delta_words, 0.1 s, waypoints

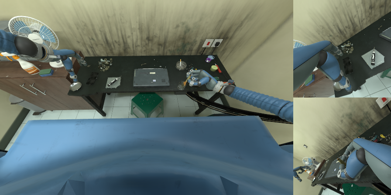R 335 616 552, -99 17 -2, -2 0 100, 4, tips 29 52 176, 33 93 179, 11 71 107, -19 67 96. L -513 531 554, 0 100 0, 2 0 -100, 146, tips 26 11 198, 42 -161 200, 11 -161 200, -18 -64 106. Camera 1487, 0 86 52, 100 0 0

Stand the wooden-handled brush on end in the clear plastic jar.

R right 3 down 1 away 1 tipleft 2 close 4t501503499i501497499m500500501r500500500 L right 0 tipleft 1 close 1t500500500m500500500r500500500
